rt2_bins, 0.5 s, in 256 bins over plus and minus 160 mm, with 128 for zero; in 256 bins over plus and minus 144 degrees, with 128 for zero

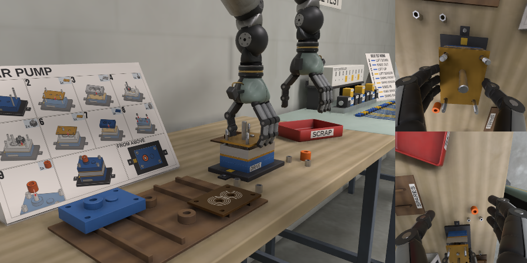R 414 -236 142, 0 0 -100, -100 1 0, 103, tips 0 -61 145, 23 59 147, 0 59 147, -23 59 147. L 445 3 85, 0 0 -100, 100 -1 0, 78, tips 0 49 145, 23 -46 147, 0 -46 146, -23 -46 146. Base. Camera -32 738 287, 65 -73 -21, -75 -66 -1

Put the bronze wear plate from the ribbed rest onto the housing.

0 128 128 128 128 128 128 46 128 128 128 128 128 128 128 128 128 128 128 128 129 128 121 128 128 128 128 128 134 130 128 124 129 128 124 129 128 124 129 128 128 128
